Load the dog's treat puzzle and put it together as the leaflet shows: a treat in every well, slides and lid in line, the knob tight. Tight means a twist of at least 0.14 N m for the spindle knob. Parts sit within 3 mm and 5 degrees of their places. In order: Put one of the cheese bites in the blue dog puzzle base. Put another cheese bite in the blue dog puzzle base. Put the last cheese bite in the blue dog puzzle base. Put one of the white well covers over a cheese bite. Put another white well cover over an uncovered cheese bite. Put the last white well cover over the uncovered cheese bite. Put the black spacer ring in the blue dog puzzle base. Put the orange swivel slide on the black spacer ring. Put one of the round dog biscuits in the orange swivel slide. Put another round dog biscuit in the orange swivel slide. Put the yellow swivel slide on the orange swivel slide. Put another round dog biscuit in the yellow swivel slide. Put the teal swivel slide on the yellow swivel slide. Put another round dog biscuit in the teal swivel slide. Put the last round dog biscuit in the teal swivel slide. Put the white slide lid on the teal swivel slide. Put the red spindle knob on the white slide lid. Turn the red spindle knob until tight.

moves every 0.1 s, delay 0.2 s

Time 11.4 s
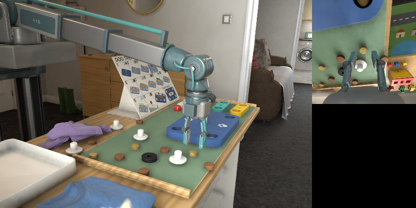C516 R531583443500600500581500441042e511521456

R498517501
R499517501
R499513501
R500508501
R500504500
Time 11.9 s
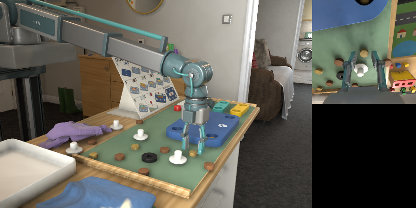C516 R531589444500600500581500441042e510527457

R500502500
hold
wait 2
R500500500500500500481
hold
hold
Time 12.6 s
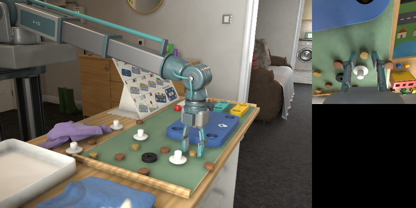C516 R531590444500600500581500441042e510528457

hold
hold
hold
R501494501
R501483503
